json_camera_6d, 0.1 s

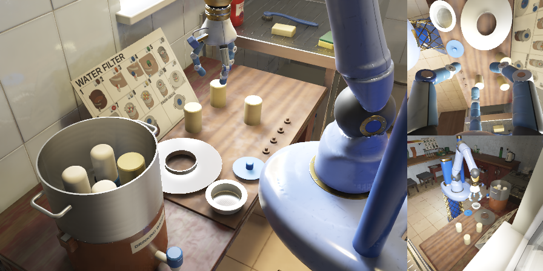R 36 -165 1021, 1 79 62, -32 -58 75, 61, tips 0 -39 147, 33 20 147, -33 20 147. Base. Camera 805, -1 -79 -62
{"arm": {"position": [0.036, -0.165, 1.021], "rotation": [-0.947, 0.208, -0.246, -0.322, -0.580, 0.748], "gripper": 0.061, "thumb": [0.000, -0.039, 0.147], "index": [0.033, 0.020, 0.147], "middle": [-0.033, 0.020, 0.147]}, "base": [0.000, 0.000, 0.000]}

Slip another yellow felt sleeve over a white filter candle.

{"arm": {"position": [0.062, -0.175, 1.058], "rotation": [-0.960, 0.184, -0.212, -0.280, -0.595, 0.753], "gripper": 0.061, "thumb": [0.000, -0.039, 0.147], "index": [0.033, 0.020, 0.147], "middle": [-0.033, 0.019, 0.147]}, "base": [0.000, 0.000, 0.000]}
